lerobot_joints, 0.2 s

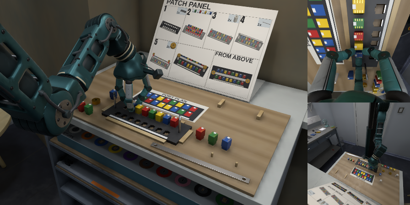R joints 12 24 93 -27 -86 -140, 526 -151 38, 0 0 -100, -53 85 0, 17, tips 0 -18 152, 16 9 152, -12 7 150. Torso joints 709. Base. Camera -177 -289 464, 86 9 -51, 10 -99 0
{"j1.pos": 12.4, "j2.pos": 23.6, "j3.pos": 92.5, "j4.pos": -27.5, "j5.pos": -86.3, "j6.pos": -139.9, "grip.pos": 11, "thumb_x.pos": 0.0, "thumb_y.pos": -18.3, "thumb_z.pos": 152.2, "index_x.pos": 15.9, "index_y.pos": 9.2, "index_z.pos": 152.4, "middle_x.pos": -11.8, "middle_y.pos": 6.8, "middle_z.pos": 150.5, "t1.pos": 709.2, "forward.pos": 0.0, "left.pos": 0.0, "turn_left.pos": 0.0}

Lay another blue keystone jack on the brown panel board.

{"j1.pos": 12.7, "j2.pos": 23.5, "j3.pos": 92.8, "j4.pos": -27.3, "j5.pos": -86.3, "j6.pos": -140.2, "grip.pos": 0, "thumb_x.pos": 0.0, "thumb_y.pos": -2.9, "thumb_z.pos": 144.2, "index_x.pos": -5.8, "index_y.pos": -3.4, "index_z.pos": 138.9, "middle_x.pos": 3.9, "middle_y.pos": -2.6, "middle_z.pos": 139.5, "t1.pos": 709.2, "forward.pos": 0.0, "left.pos": 0.0, "turn_left.pos": 0.0}
